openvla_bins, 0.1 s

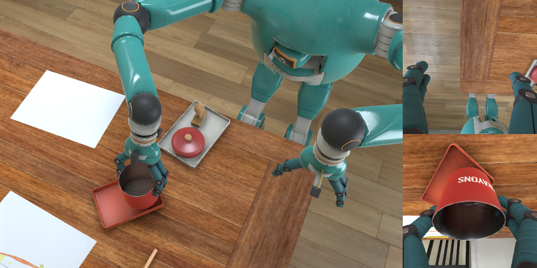R -157 121 1016, -15 75 64, 92 35 -19, 88, tips 0 -55 146, 12 49 147, -12 50 147. L 238 112 879, -1 52 86, -91 -36 21, 126, tips 0 75 145, 12 -74 147, -12 -74 147. Camera 1042, 1 -52 -86

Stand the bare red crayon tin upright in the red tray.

118 132 131 126 131 133 148 128 128 128 128 128 128 128 128 128 128 128 128 128 128 128 255 128 128 128 128 128 128 128 128 128
